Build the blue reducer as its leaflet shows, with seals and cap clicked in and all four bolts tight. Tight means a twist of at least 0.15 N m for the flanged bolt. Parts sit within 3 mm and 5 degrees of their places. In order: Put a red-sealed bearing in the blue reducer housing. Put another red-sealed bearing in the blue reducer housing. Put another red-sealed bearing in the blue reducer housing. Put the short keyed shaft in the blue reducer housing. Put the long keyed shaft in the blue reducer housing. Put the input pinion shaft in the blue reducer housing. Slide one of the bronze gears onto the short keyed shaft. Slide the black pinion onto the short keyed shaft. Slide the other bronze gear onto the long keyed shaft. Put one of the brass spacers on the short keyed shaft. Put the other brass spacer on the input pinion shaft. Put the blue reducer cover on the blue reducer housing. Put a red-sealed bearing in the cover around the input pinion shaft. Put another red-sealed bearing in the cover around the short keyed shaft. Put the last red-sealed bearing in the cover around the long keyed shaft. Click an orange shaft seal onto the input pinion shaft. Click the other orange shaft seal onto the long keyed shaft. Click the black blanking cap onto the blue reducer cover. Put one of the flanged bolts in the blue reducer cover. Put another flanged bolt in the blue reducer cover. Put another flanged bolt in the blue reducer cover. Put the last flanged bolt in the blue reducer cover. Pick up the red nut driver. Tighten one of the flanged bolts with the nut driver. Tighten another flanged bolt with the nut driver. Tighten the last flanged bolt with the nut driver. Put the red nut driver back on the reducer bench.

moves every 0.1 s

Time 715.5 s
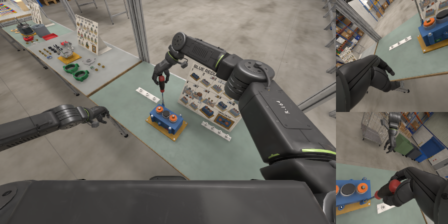C556 R493603367499600500402499481029t513518605i520560605m505560606r492534555l482533550e558557314 L421630325500600500483500401010t513476605i513444606m505463562r491466555l482467550e373558247 E500556

Rt500505500i500496500m500494500
Rt500502500i500496500
Rt501511497i499495499m500494497r500500499l500500499
Rt502524492i499490497m499489495r500500498l500500498
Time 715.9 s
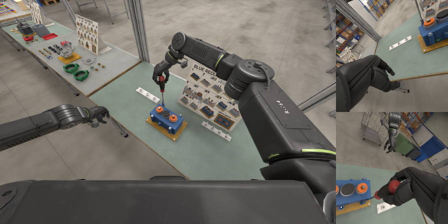C556 R493603367500600500402500481025t513520604i520557605m506557605r492534555l482533550e558557314 L421630325500600500483500401010t513476605i513444606m505463562r491466555l482467550e373558247 E500556

Rt503532487i498486495m499486493r500500497
R502499498500501500500l501500498
R501499498500511500500t502531488i498484495m500484493r500500498l501500498e511496499
R501499498500523500500t502530488r500500498
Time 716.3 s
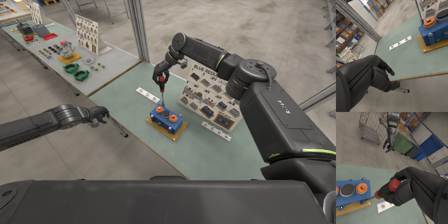C556 R493604367500600500401500483023t513521604i519557605m505556605r492533552l483533547e559557314 L421630325500600500483500401010t513476605i513444606m505463562r491466555l482467550e373558247 E500556

R501499498500533500500t502529488r500500498l500500498
R502499498500537501500t503528489i499486496m498486494r500500498l500500498e530485497
R502499498500538501500t503526491i499488497m498487495r500500498
R501499498500536501500t502524492r500501498l500501498
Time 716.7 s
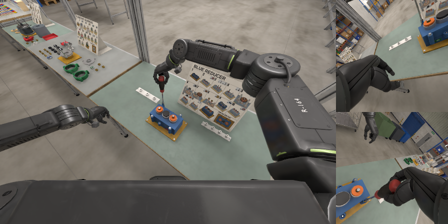C556 R493604367500600500404500527023t513521604i520557605m505556605r492533549l482533545e569552313 L420630325500600500483500401010t513476605i513444606m505463562r491466555l482467550e373558247 E500556

R501499498500526501500t502523493i498489497m500488496
R501500498500516501500t502522493m500489496r500501499
Rt502521493i498490497r500501499l500501499
Rt502520494m500490496
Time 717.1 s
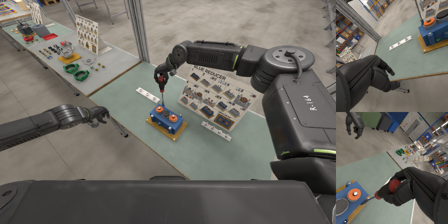C556 R493604367500600500410499545023t513521604i520557605m505556605r492535548l482534543e572548312 L420630325500600500483500401010t513476605i513444606m505463562r491466555l482467550e373558247 E500556

Rt502519494i499491497
Rr499501499l500501499
Rt502520494i499490497
Rt502523493i499489497m499488496
Rt502525491i498488496m499487495r500501500
hold
Rt502518495i499491498m499491497
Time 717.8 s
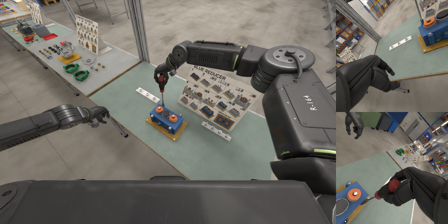C556 R493604367500600500411500545023t513521604i520557605m506556605r491536547l482535542e572547312 L420630325500600500483500401010t513476605i513444606m505463562r491466555l482467550e373558247 E500556

R501499499500501500500
R501499499500512500500
R501499499500525500500t501518495i499491498e496475498
R501500498500535500500
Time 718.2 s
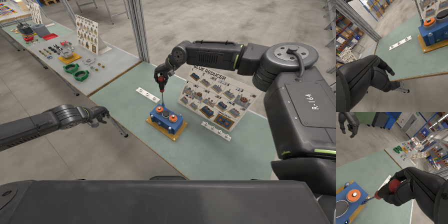C556 R493604367500600500416500554024t513520604i520557605m505556605r491536547l482535542e572544312 L420630325500600500483500401010t513476605i513444606m505463562r491466555l482467550e373558247 E500556

R501499498500538500500t501520494
R501499498501530500500t502522493i498490497m500489496
R501499499501519500500t504525492i498489497m500488495
Rt505524492
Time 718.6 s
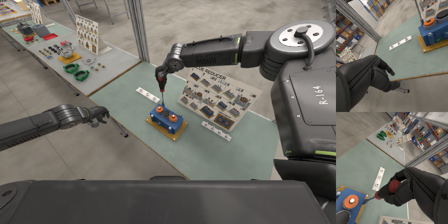C556 R493603367500600501440500580023t511521604i520556605m505557606r491536547l482535542e568535311 L421630325500600500483500401010t513476605i513444606m505463562r491466555l482467550e373558247 E500556

hold
Ri499490497
Rt505523493
hold
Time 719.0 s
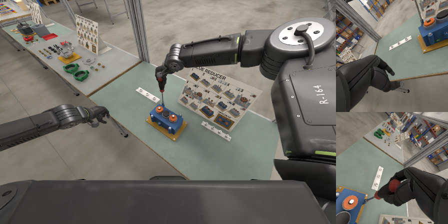C556 R493603367500600501442500581023t512520604i520556605m506556605r491536547l482535542e568535311 L420630325500600500483500401010t513476605i513444606m505463562r491466555l482467550e373558247 E500556

hold
R501500499500513500500t503521493i498490497m499490496
R502500499500526500500i498491497
R501500499500537500500t503520494e482498502
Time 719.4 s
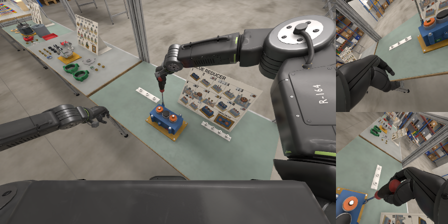C556 R493604367500600500451500587023t513520604i520557605m505556605r491536547l482535542e566534311 L420630325500600500483500401010t513476605i513444606m505463562r491466555l482467550e373558247 E500556

R501499498500539501500t503522493i499490497
R501499499500530501500t504524492i499489497m500488496
R501499499501518500500m500487495
hold
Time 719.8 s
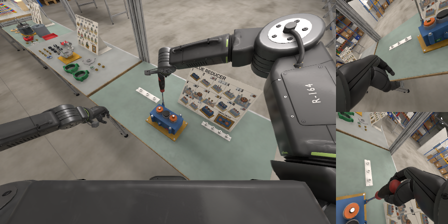C556 R493604367499600500483500598023t511521604i520556605m505557606r491536547l482535542e562534312 L421630325500600500483500401010t513476605i513444606m505463562r491466555l482467550e373558247 E500556

Rt506524492
R501499498500501500500
Rt507522493i498490497m499488495
hold
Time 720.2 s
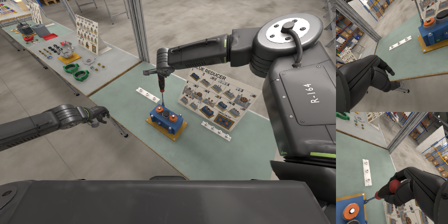C556 R493603367500600500487500599023t511521604i520556605m506557606r491536547l482535542e561534312 L421630325500600500483500401010t513476605i513444606m505463562r491466555l482467550e373558247 E500556

Rt507521493i498491497
hold
Rt505517495i499492498m499491497
R502499499500499500500t502507499i500497500m500496499
